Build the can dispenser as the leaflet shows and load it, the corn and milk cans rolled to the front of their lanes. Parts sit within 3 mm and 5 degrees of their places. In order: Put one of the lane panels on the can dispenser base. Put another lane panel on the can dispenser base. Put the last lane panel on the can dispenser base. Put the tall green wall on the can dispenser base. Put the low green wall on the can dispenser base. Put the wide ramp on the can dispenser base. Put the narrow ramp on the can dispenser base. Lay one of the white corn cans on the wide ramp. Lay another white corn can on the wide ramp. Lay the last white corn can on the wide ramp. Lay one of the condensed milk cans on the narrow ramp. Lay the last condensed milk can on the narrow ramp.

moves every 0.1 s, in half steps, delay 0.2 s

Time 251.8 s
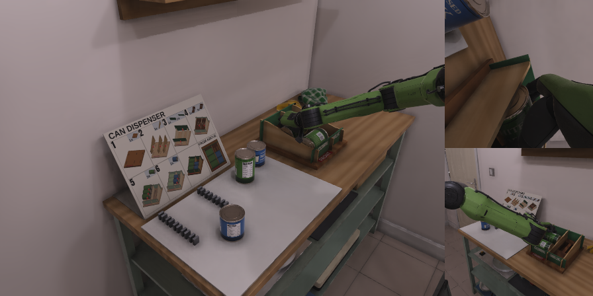C531 R566662553532576556427482566077t517501625i524593626m506593625r490538558e642611513

Rt500501500i500498500
Rt500501500
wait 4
R500500500t500502500
hold
hold
hold
R500498500
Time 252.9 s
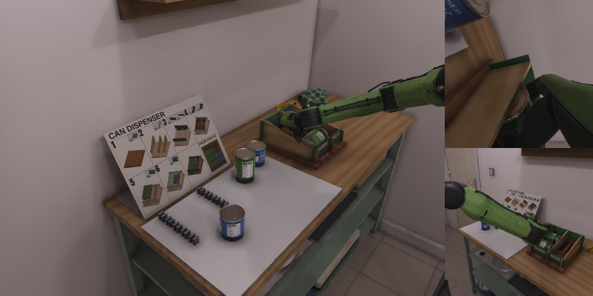C531 R565662553532576556427482566077t517500625i524592626m506594625r490538558e642611513

R500486500e500486500
R498468500e500468500
R500452500t500502500e500454502
R502444500e501448504
R502442500t500500501e501448504
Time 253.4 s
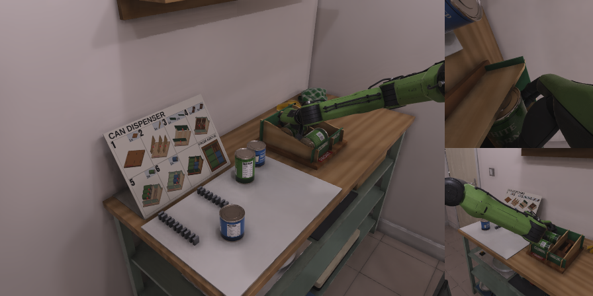C531 R565658553532576556427482566077t517501625i524592626m506594625r490538558e642608513

R500450500t500498500i500501500r500501502e500452502
R500456500t499498500r500501504e500456500
R500464500r500502506e502460498
R502476500e502472498
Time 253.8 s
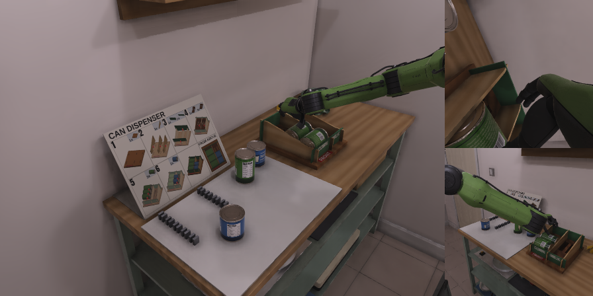C531 R565646553532576557428481566077t517501625i524592626m506594625r490538559e642598513

R502492500r500501504
Ri500501499
hold
Rt499500500i500501500
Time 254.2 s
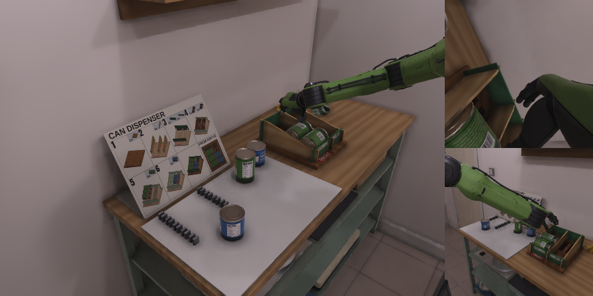C531 R566643553532576556427482566078t516500625i524592626m506594625r490540566e642592513

hold
R497496496499504506500t499496500i500504500m500504500
R493490493497510517500i500504500
R490486490497518529500
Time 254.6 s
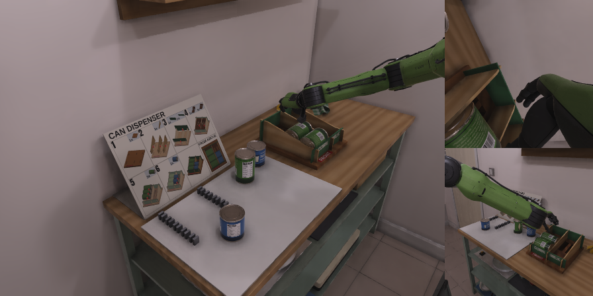C531 R565642553532577555428481567080t515499625i524594626m506594625r490540566e642592513

R488482488495524538500
R487480486493526542500
R485478486494526544500
R487478486494528544500
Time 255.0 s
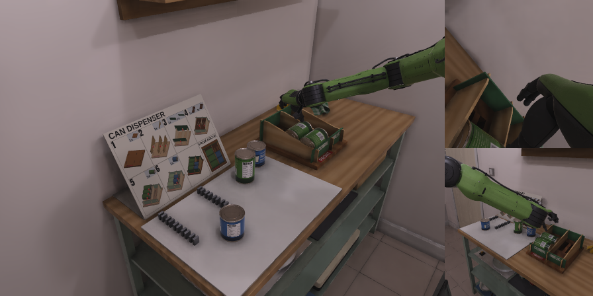C531 R563639551521584549444469577087t515496625i524598625m506597625r490540566e641591513

R487478486494528544500
R489480486494526544500
R491480485494526544500
R493480483494526544500
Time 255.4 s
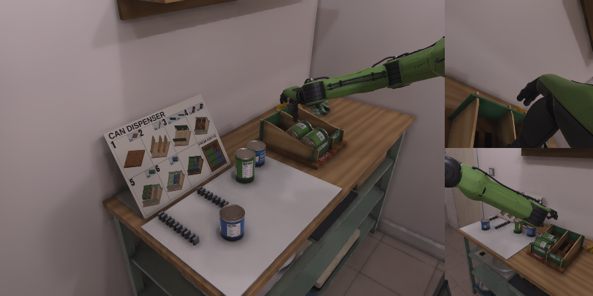C531 R560635548501590543472459587087t515496625i524598625m506597625r490540566e641590514

R491478483494526544500
R493478485494526544500
R493480485492526544500
R495482485492526544500
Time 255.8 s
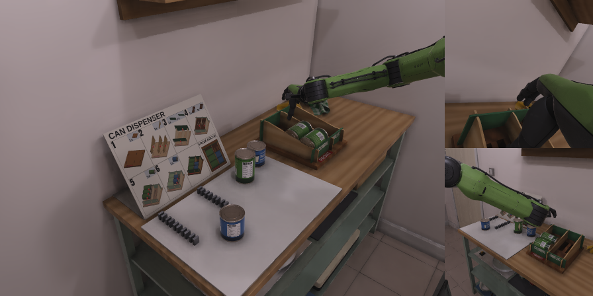C531 R558630545479589540503460592087t515496625i524598625m506597625r490540566e640590514

R493480485492526544500
R496480487492526544500
R498480486492524544500
R498480486492524544500
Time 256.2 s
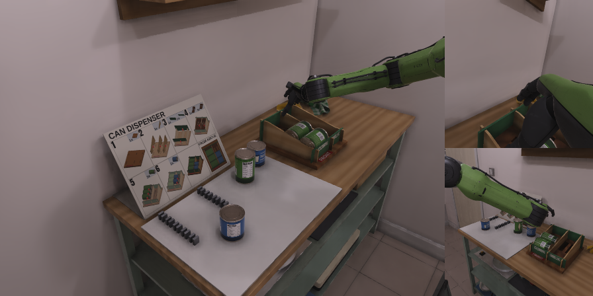C531 R557626541456580541536474589087t515496625i524598625m506597625r490540566e640591513

R498480486492524544500
R498482488491522540500
R499486492493518532500
R499490496495510519500
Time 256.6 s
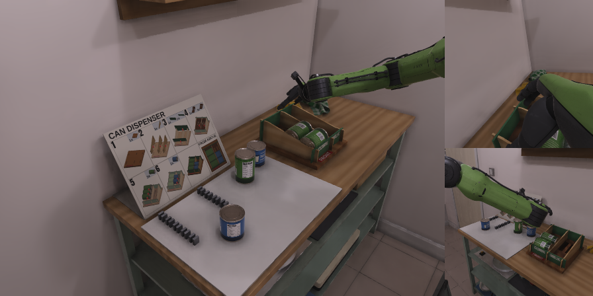C531 R556622539441567545555492583087t515496625i524598625m506597625r490540566e640591513

R500496498499504508500
hold
hold
B500500501
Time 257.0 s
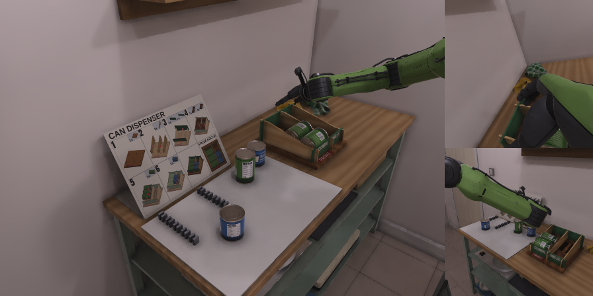C531 R556620538437561548561501579087t515496625i524598625m506597625r490540566e639592513

B500500509
B500500526
R498498498500500500500 B500500544
R495498497 B500500557
B500500564
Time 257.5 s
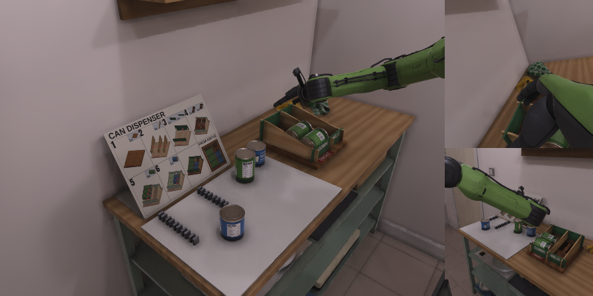C531 R549620533434561544557501582087t515496625i524598625m506597625r490540566e631591511

R498500498 B500500565
B500500560
B500500550
R502500500 B500500534
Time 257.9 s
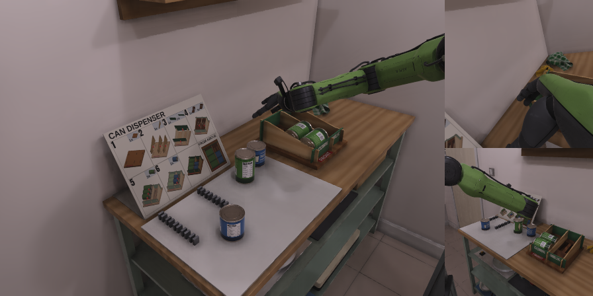C531 R528620513428561533542501591087t515496625i524598625m506597625r490540566e615592506

B500500515
R502500502
hold
hold
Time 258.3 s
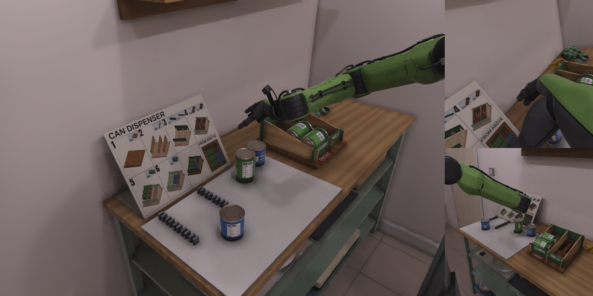C531 R516620497425561525532501595087t515496625i524598626m506597625r490540566e604592500

hold
hold
R500502502
R501504504500502498500
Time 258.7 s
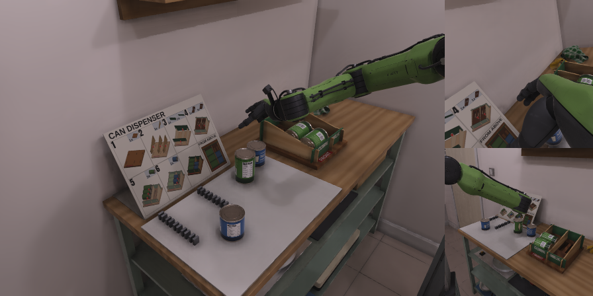C531 R516620498425561525533501595087t515496625i524598626m506597625r490540566e604592500

R501504504
R500502500500500500500
hold
hold
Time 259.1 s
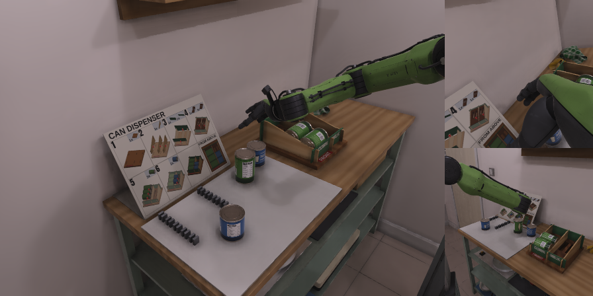C531 R517621499426562526533501594087t515496625i524598626m506597625r490540566e604592500

hold
hold
R500504500
R500514500e500514500
R500528500e500530500
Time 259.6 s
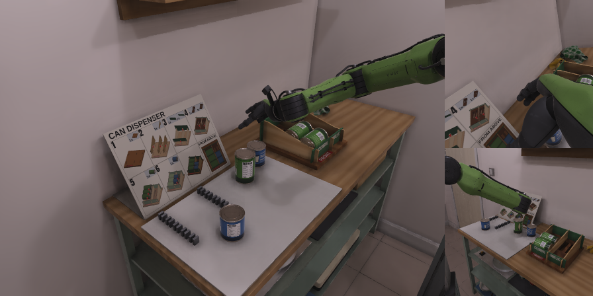C531 R517621499425561526533501594087t515496625i524598626m506597625r490540566e604592500

R500542500e500542500
R500552498e502548500
R500554498e502550498
R500550498e502548498
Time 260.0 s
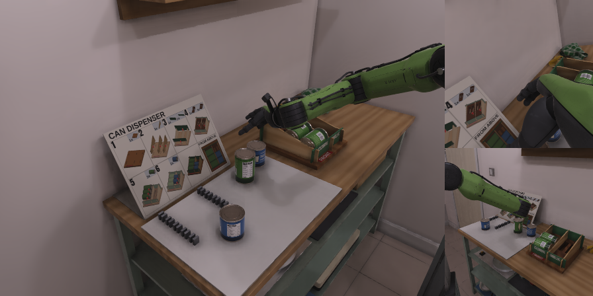C531 R517630499425562525533501594087t515496625i524598626m506597625r490540566e604600500

R500548498e500546500
R500546498e500546500
R500546498e500546500
R500546498e500546500
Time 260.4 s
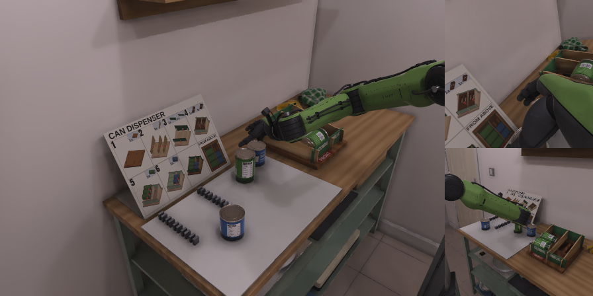C531 R517639499425562525533501594087t515496625i524598626m506597625r490540566e604608500

R500544498e500544500
R500534498e496542501
R500520498e496528501
hold
